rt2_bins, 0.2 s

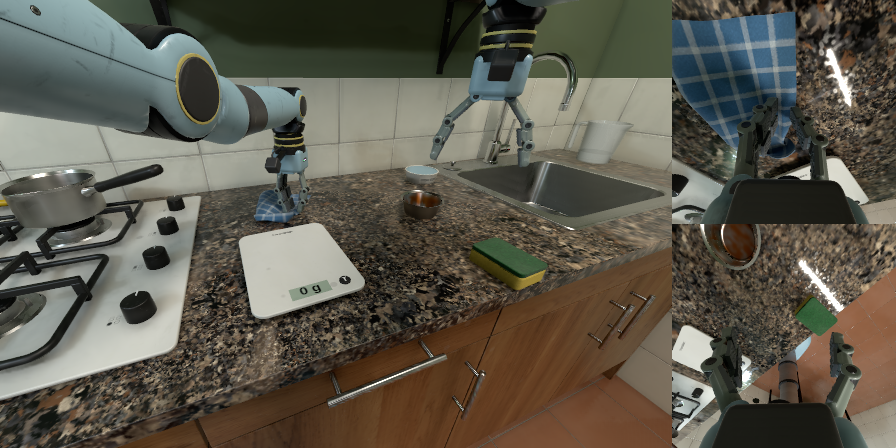R 641 5 170, 0 0 -100, 0 -100 0, 104. L 655 374 10, 0 0 -100, 16 -99 0, 17. Head 24 29. Camera 155 37 289, 80 36 -48, 41 -91 0

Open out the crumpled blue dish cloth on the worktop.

0 128 128 128 128 128 128 0 128 129 128 128 128 128 255 128 128
